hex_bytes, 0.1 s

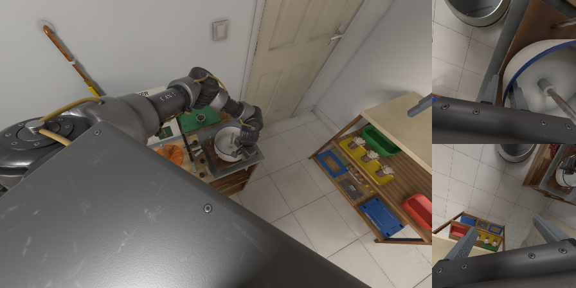R 526 277 225, 0 100 0, -85 0 53, 110. L 140 748 372, 0 100 0, -55 0 83, 22. Base. Head 32 59. Camera 814, 0 86 51, 100 0 0

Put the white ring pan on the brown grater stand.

8008008008008008000007FC8037F9800800800C7C800800800800800
